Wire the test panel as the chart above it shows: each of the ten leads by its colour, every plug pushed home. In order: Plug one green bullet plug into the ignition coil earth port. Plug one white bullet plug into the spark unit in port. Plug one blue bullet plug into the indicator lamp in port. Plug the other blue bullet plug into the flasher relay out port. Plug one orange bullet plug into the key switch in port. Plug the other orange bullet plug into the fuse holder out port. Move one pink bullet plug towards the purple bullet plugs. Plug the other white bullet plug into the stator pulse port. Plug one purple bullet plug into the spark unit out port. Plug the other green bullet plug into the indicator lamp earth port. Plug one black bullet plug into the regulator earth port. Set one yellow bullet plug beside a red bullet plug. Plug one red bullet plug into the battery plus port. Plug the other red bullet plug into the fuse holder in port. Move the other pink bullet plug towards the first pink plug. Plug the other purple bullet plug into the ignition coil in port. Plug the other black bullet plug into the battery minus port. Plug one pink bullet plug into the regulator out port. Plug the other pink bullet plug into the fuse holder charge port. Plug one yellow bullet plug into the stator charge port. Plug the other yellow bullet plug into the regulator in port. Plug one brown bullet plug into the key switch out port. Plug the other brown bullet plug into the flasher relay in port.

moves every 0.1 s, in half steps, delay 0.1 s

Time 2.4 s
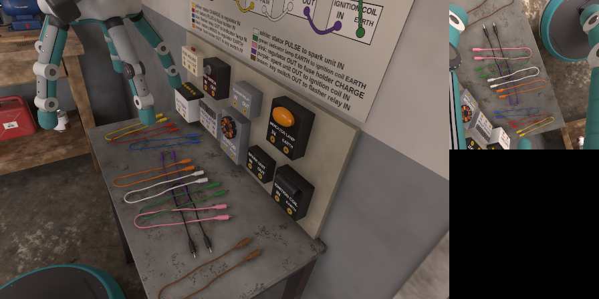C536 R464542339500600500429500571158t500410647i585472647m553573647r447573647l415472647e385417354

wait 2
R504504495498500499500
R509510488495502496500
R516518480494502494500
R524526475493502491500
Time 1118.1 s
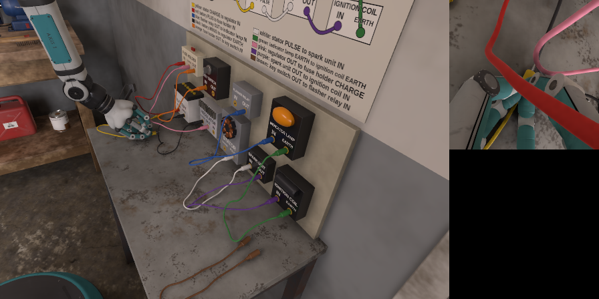C536 R440635455564573523511521403008t500487647i508497645m508509647r496509646l491494645e386491416

R501494498t500509495i492503495m492491493r504490494l509506494
R499492497t500509495i491504495m491490493r505489494l510506494
R497490497m491490493r505489494
R497488497i492503495m491490492
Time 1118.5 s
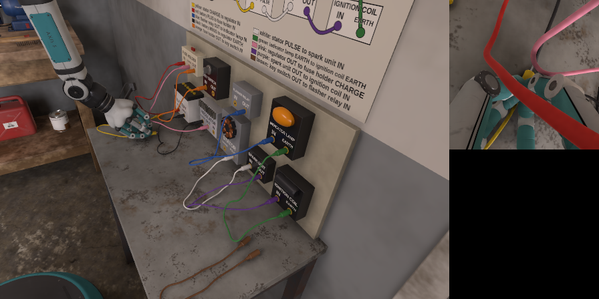C536 R440634454564573523511521403007t500488647i507497644m508509647r496509646l491495645e385490415

R497488497t500509495r505489493
R496488494
R494488494i492503495
R496490494
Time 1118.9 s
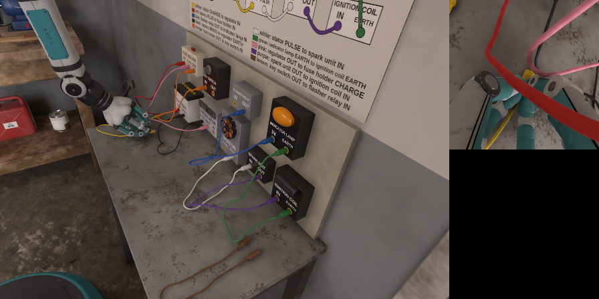C536 R439632454564573523511521403007t500488647i507497644m508509647r496509646l491495646e384488414

R497494497
hold
hold
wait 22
R493496491
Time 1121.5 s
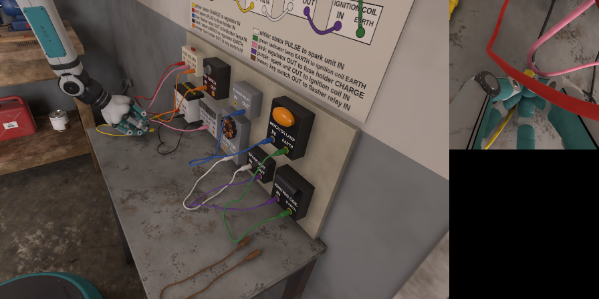C536 R438631454564573523511521403007t500488647i507497644m508509647r496509646l491495646e384487414

R483494483503498499500
R473492475503498497500
R468490470501500496500
R484490462499504497500
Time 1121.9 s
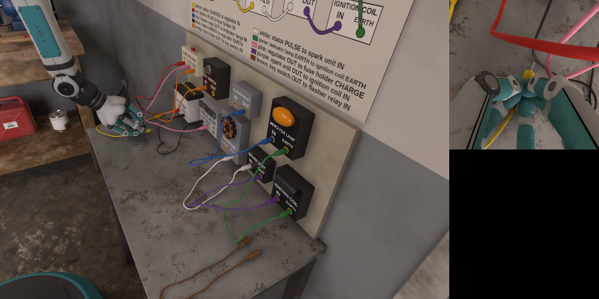C536 R435630451565572524512522403007t500488647i507497644m508509647r496509646l491495646e382486414

R503490456497508497500
R514490454495510496500
R519490454495508496500
R521488454495508496500
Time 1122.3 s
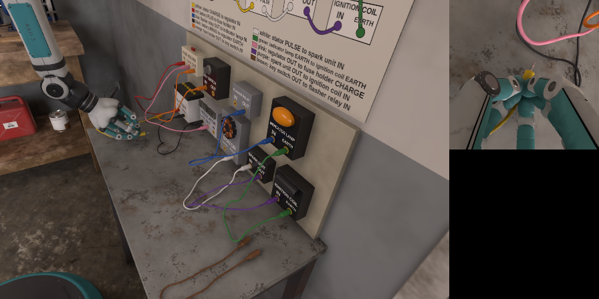C536 R434628442568571519508519402007t500488647i507497644m508509647r496509646l491495646e382483412

R523488455495508496500
R526490458
R529492460496502499500
R533492461494502498500
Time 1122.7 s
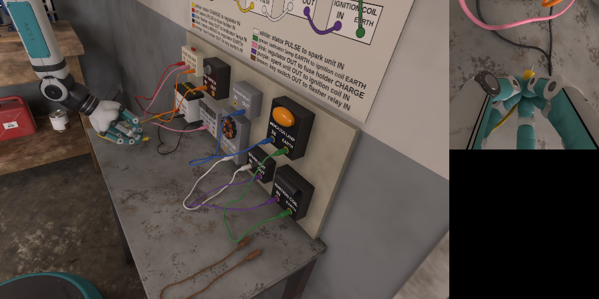C536 R439626433570570514503516401007t500488647i507497644m508509647r496509646l491495646e385482409

R533490463494502498500
R533490463495502496500
R533492461495502496500
R533494463494502498500
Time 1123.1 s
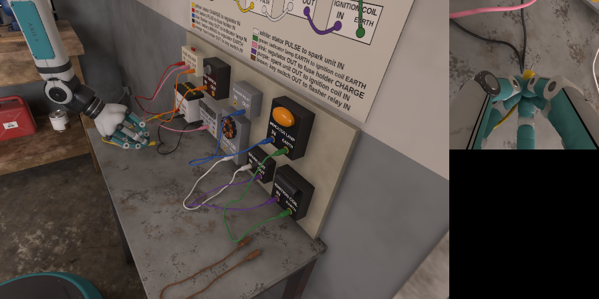C536 R446624425571569510503512401007t500488647i507497644m508509647r496509646l491495646e390480404

R536494466494502498500
R539496474494496498500
R545498480492492497500
R547500481492490497500
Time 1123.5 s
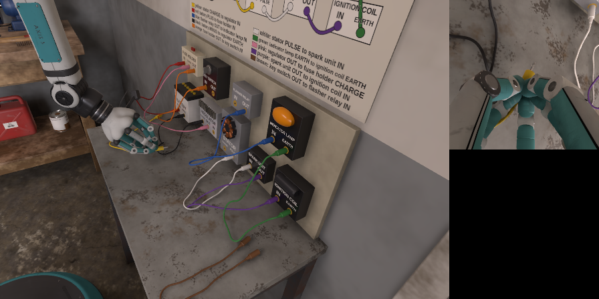C536 R454623418572569508503508400007t500488647i507497644m508509647r496509646l491495646e396480399

R547500481492490497500
R547500483494490498500
R546500485494490498500
R547500483492490497500
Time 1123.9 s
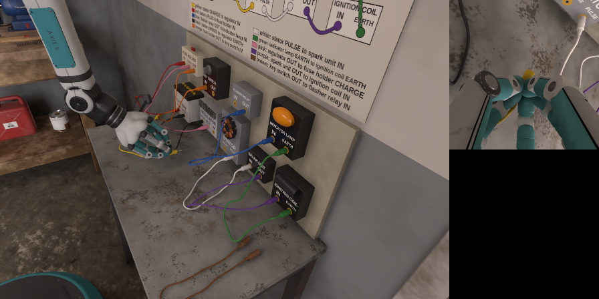C536 R465624414573568509511502401007t500488647i507497644m508509647r496509646l491495646e402482394

R548500485493490495500
R545502493497490497500
R545502506498488499500
R545502512498488499500
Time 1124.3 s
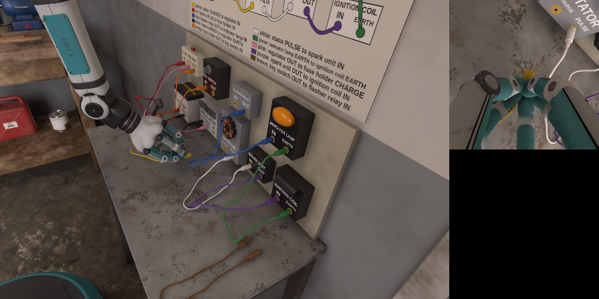C536 R475624412574567512518497402007t500488647i507497644m508509647r496509646l491495646e407484390

R545502512498488499500
R545504512500488500500
R545504512500488500500
R540502512500490500500
